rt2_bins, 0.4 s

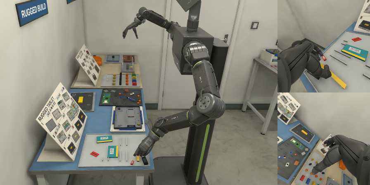R 394 -409 464, 0 0 -100, 100 0 0, 81, tips 13 -10 103, 18 89 104, 3 89 105, -11 90 102, -24 88 86. L 372 388 50, 44 -25 -86, -48 -88 0, 21, tips 14 -16 90, 14 -63 92, 5 -37 62, -8 -34 56, -18 -33 50. Base. Camera 434 1302 875, -6 -89 -46, -100 5 3

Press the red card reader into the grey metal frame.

0 128 128 128 128 128 128 0 128 128 128 128 128 128 128 128 128 128 128 128 128 128 128 127 139 124 127 128 138 188 128 128 128 128 128 128 128 128 128 128 128 128 128 128 128 128 128 128
